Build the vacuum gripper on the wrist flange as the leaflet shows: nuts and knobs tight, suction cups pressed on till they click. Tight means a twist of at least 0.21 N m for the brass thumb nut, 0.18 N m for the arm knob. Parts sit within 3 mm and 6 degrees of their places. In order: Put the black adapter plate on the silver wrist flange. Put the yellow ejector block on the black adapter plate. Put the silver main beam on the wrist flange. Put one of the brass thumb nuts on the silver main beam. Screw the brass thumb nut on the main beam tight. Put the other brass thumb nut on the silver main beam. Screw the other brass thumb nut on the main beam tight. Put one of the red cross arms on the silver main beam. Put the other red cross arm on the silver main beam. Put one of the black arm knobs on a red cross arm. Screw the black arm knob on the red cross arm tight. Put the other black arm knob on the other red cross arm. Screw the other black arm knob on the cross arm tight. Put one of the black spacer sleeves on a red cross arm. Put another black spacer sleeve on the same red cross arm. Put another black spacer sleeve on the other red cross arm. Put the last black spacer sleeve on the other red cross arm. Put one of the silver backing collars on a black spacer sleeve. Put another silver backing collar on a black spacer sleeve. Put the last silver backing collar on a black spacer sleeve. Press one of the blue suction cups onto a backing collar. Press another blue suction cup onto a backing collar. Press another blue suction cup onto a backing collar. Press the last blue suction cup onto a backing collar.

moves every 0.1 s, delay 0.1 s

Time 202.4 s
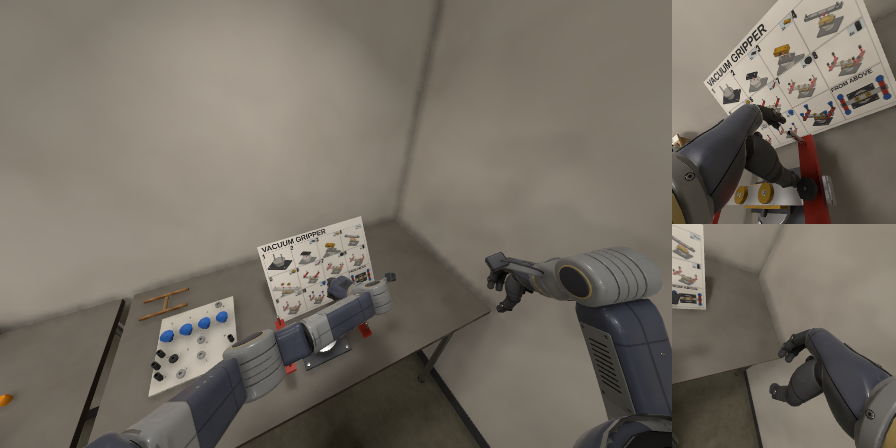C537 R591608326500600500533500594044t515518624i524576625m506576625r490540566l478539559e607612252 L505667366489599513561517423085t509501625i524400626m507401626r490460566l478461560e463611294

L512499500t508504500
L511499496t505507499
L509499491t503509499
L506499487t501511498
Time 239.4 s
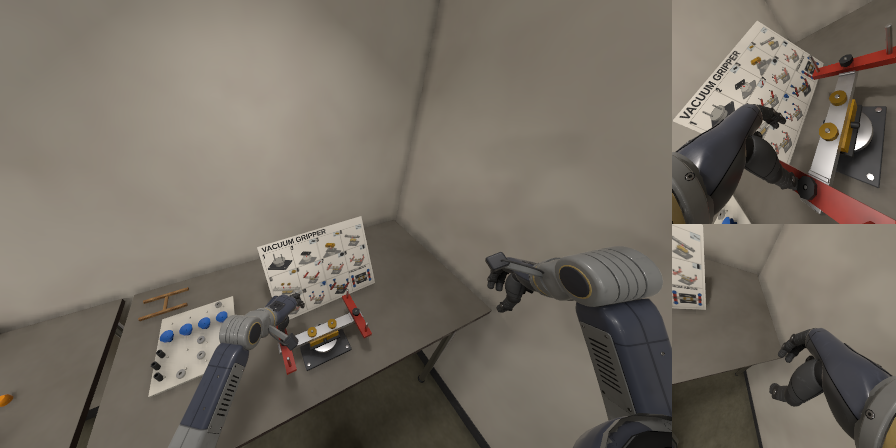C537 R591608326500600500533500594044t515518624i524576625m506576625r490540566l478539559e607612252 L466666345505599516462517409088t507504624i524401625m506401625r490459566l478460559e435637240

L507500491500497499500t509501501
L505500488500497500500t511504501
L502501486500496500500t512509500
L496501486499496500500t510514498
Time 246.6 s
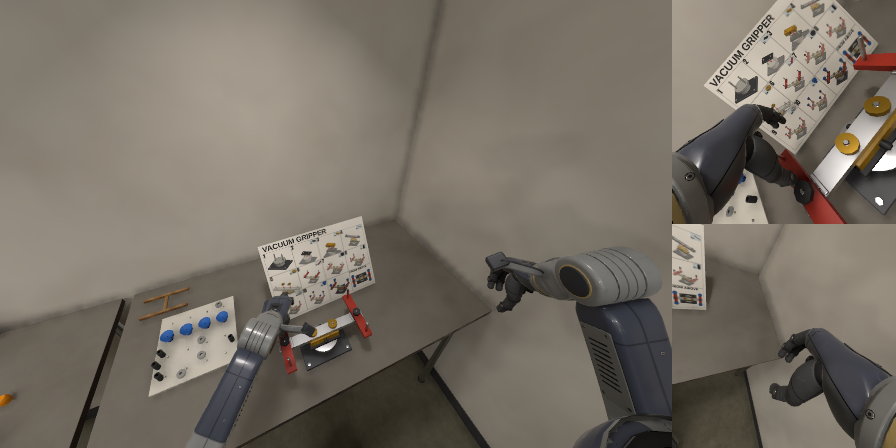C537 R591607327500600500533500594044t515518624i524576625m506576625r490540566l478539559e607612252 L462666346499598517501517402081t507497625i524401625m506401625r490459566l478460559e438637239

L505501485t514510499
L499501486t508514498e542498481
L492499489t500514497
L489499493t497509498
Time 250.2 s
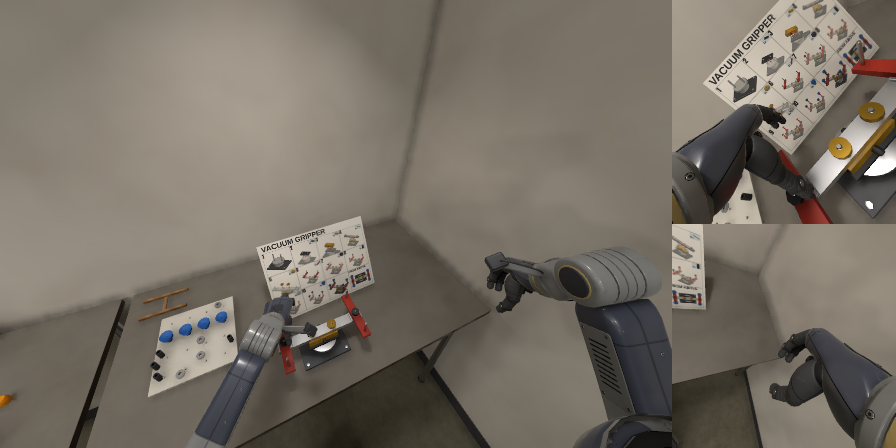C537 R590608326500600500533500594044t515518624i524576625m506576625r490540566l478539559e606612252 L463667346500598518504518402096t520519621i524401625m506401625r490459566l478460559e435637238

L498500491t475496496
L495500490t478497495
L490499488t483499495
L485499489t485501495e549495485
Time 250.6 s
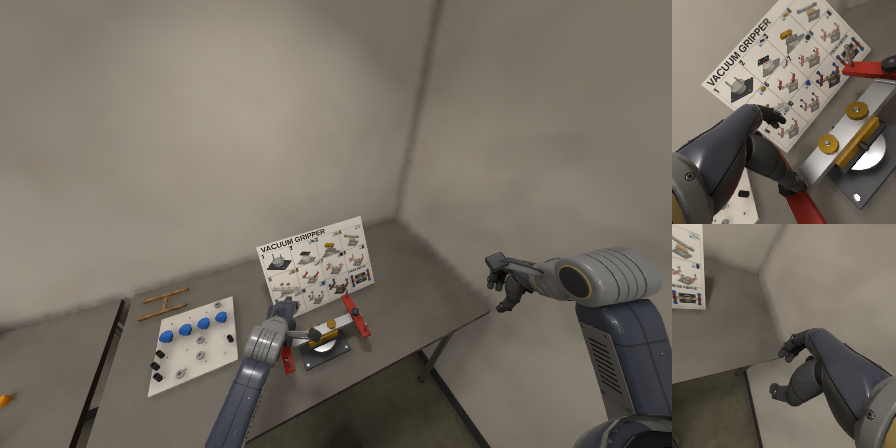C537 R591608326500600500533500594044t515518624i524576625m506576625r490540566l478539559e606612252 L465667342501598517504517402092t511508623i524401625m506401625r490459566l478460559e445637233

L483500491t489501496
L484501496t497498500
L486500501t511497504
L490499507t515496505
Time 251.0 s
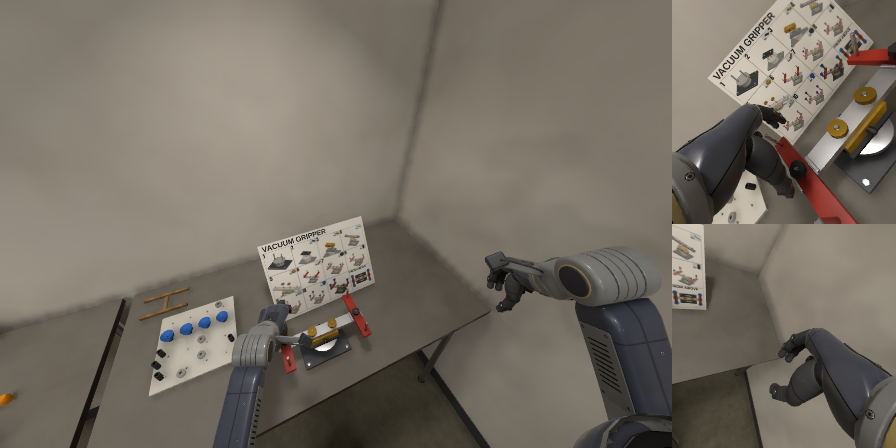C537 R591607327500600500533500594044t515518624i524576625m506576625r490540566l478539559e607612253 L460667340499598517502517402095t499511619i524401625m506401625r490459566l478460559e460635229

L494499510t513496504
L497500510t507497502
L501500510t504496502
L505500508t505495501e451496520
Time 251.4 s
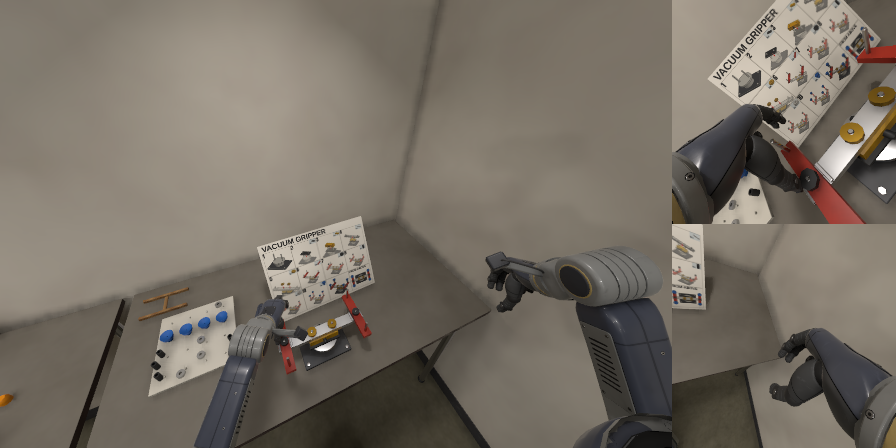C537 R591607327500600500533500594044t515518624i524576625m506576625r490540566l478539559e607612253 L457667345499599517501517401093t511509623i524401625m506401625r490459566l478460559e445637234

L509500506t506494502
L514500502t507496501
L515500496t507499501
L514500490t509502500
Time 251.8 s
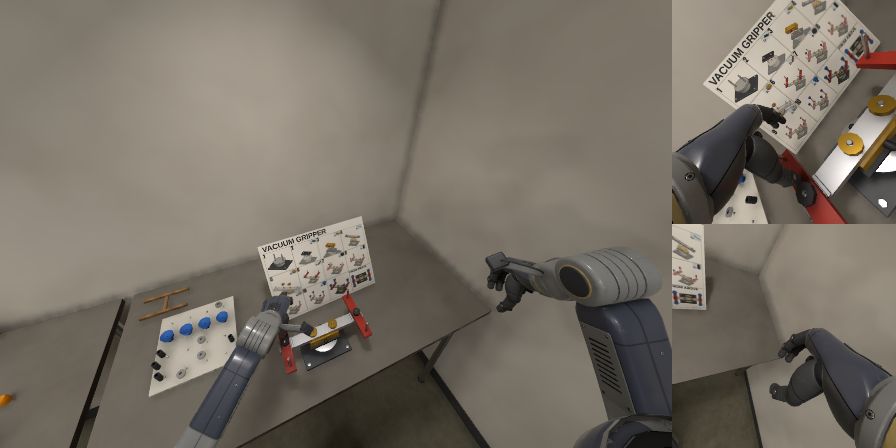C537 R591608326500600500533500594044t515518624i524576625m506576625r490540566l478539559e607612252 L462667347499599517501517401085t513501625i524401625m506401625r490459566l478460559e432636240

L510499486t506505499e530504483
L505499485t503509498e551503476
L498499486t499509498e567497475
L492500488t496503499e554494482
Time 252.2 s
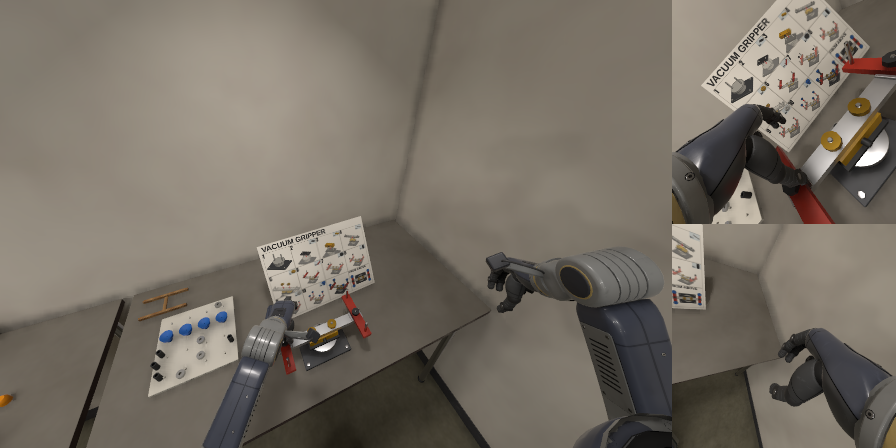C537 R591608326500600500533500594044t515518624i524576625m506576625r490540566l478539559e607612253 L465667342499599517502517402088t520504624i524401625m506400625r490459566l478460559e445637234

L487500491t495502500e527495490
L485501496t495500500
L484500502
L487499508t496497501
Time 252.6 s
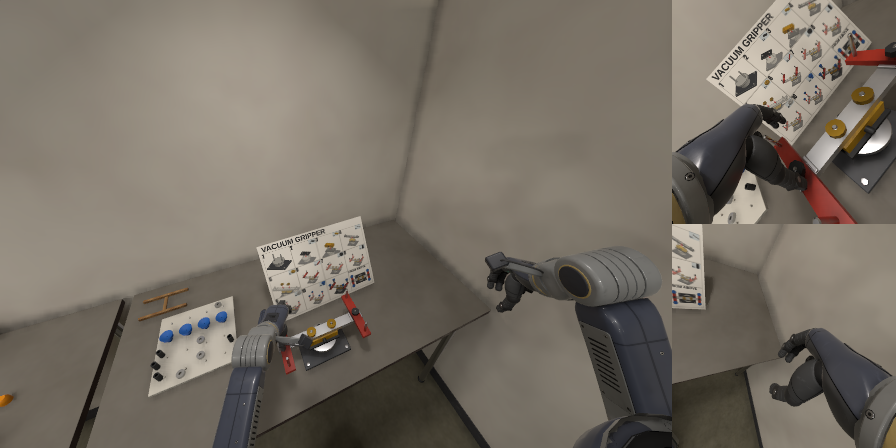C537 R591608327500600500533500594044t515518624i524576625m506576625r490540566l478539559e606612253 L460667340499599517502517401094t517509623i524401625m506401625r490459566l478460559e459635229

L490499511t495494501
L496500512t498492502
L501500512t500492502e441500521
L506500509t501495501e451497520
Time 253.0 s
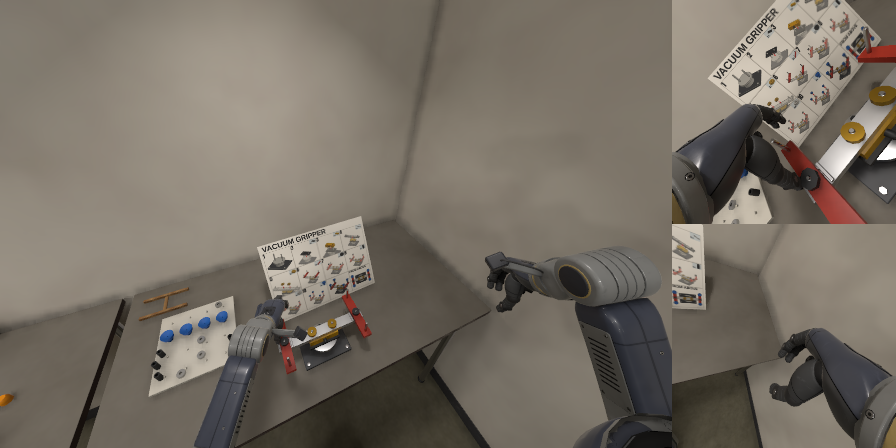C537 R591608327500600500533500594044t515518624i524576625m506576625r490540566l478539559e607612253 L457667345499599517502517401090t512506624i524401625m506401625r490459566l478460559e446637234

L510499505t502499500e472496517
L513498500t502502500
L513498496t503504499
L511499491t504506499
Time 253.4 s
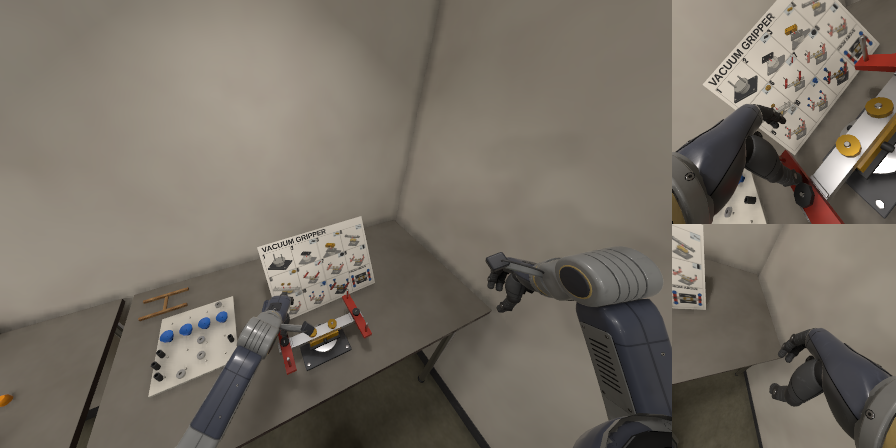C537 R591608326500600500533500594044t515518624i524576625m506576625r490540566l478539559e607612252 L462667347499598517502517402084t512500625i524401625m506401625r490459566l478460559e432636241

L509500487t504508499
L507498486t506512498
L501499484t505517497e557500475
L494500483t504521496e557497476
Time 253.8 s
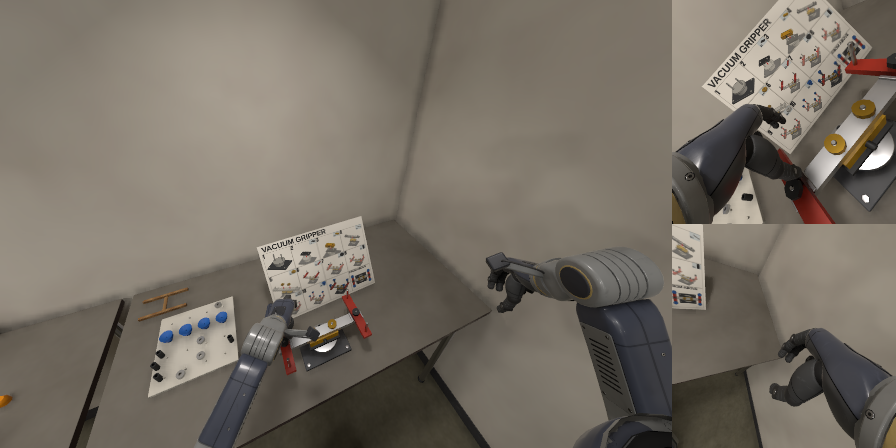C537 R591608326500600500533500594044t515518624i524576625m506576625r490540566l478539559e607612252 L465666343499598518501518402080t518496626i524401625m506400625r490459566l478460559e440637235

L487502486t498514496e533496485
L484499493t497504499e512498494
L485496497t497495501e504499499
L489494499t497492502
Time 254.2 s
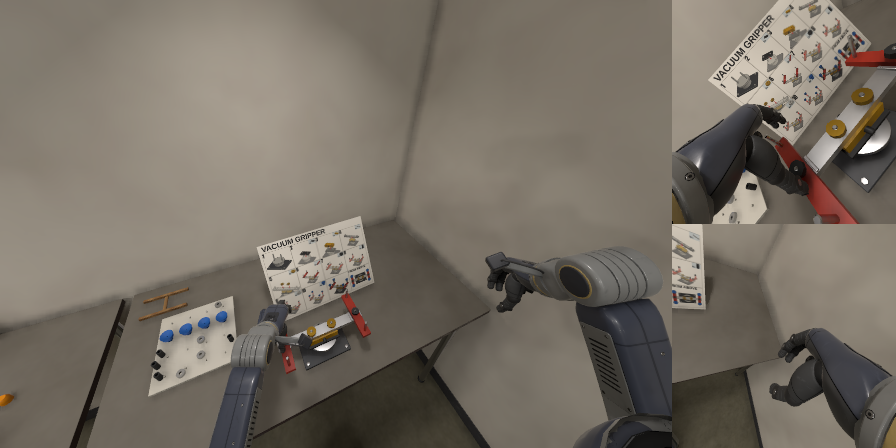C537 R591608327500600500533500594044t515518624i524576625m506576625r490540566l478539559e606612253 L460666340499598517502518402096t517514623i524401625m506400625r490459566l478460559e456636229

L492492500
L496492500
hold
hold
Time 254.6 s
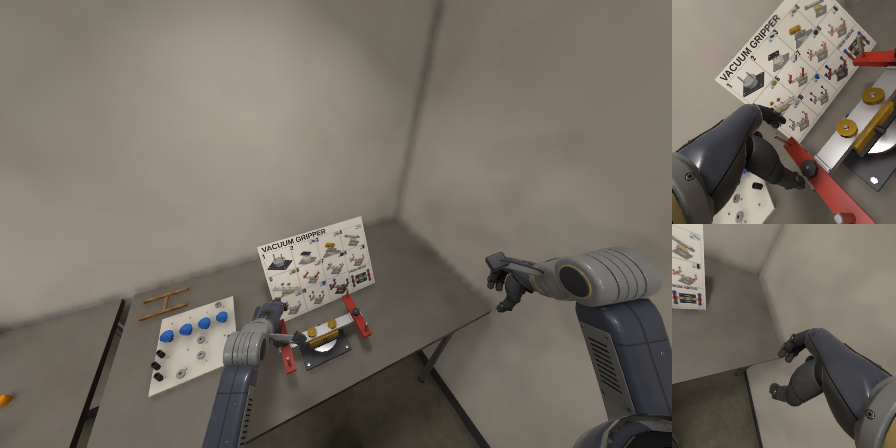C537 R591608327500600500533500594044t515518624i524576625m506576625r490540566l478539559e607612253 L458663339499599517502517401090t515506624i524401625m506400625r490459566l478460559e455636229

hold
hold
hold
L503501491496500500500t500494500i500506500m500506500
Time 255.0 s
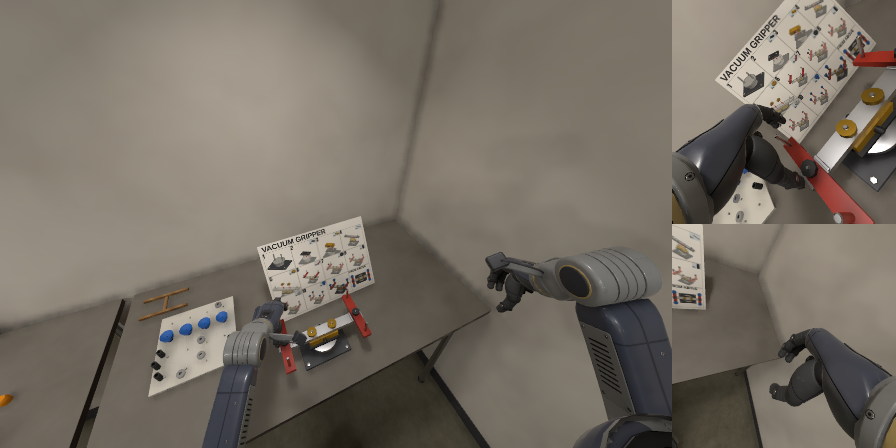C537 R591608327500600500533500594044t515518624i524576625m506576625r490540566l478539559e607612253 L457663340499599517502517401090t515506624i524401625m506400625r490459566l478460559e455636230

L507503483492500500500t500487500i500512500m500513500
L508506480490500500500t500488500i500512500m500512500
L507510482490500500500t500489500i500511500m500512500
L503512488493500499500t500488500i500512500m500497500
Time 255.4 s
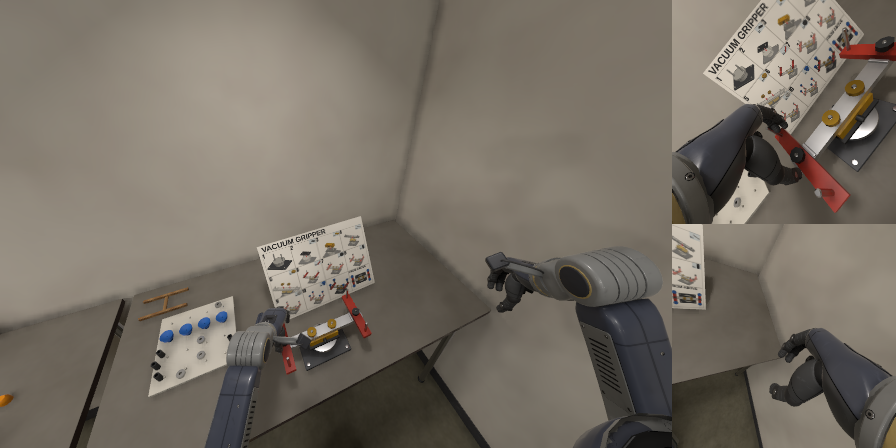C537 R591608327500600500533500594044t515518624i524576625m506576625r490540566l478539559e607612253 L460666333499600506502506400065t515494624i524414625m506413625r490459566l478460559e456636229

L500512494496500499500t500489500i500512500
L499507497498500500500t500491500i500505500
Lt500498500i500504500
Lt500497500i500502500
